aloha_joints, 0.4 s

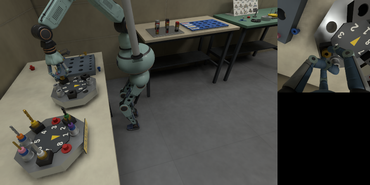R joints -46 34 87 -6 54 -56, 378 397 974, -1 -1 -100, -27 96 0, 32, tips 0 29 102, 18 10 147, -19 10 146. Torso joints 287. Base. Camera -53 1188 1437, -3 -77 -63, -100 8 -5
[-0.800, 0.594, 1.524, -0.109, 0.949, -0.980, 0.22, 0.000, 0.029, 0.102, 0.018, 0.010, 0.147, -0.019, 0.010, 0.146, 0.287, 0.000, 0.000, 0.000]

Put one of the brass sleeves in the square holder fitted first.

[-0.799, 0.599, 1.528, -0.110, 0.937, -0.980, 0.12, 0.000, 0.028, 0.102, 0.008, 0.009, 0.143, -0.010, 0.009, 0.143, 0.287, 0.000, 0.000, 0.000]
